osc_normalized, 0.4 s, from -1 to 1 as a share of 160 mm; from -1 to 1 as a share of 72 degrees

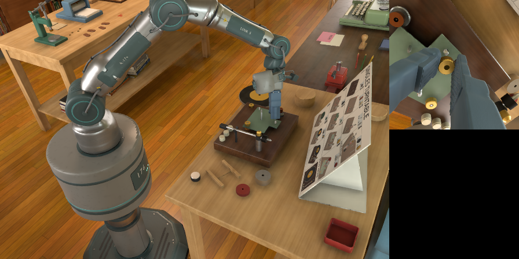R 637 201 100, 5 -24 -97, 20 -95 24, 18. Base. Camera 662 -810 876, -24 73 -63, 97 23 -10

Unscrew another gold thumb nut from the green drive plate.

[-0.170, 0.119, 0.133, 0.001, -0.006, -0.645, 0.71, 0.000, 0.000, 0.000]
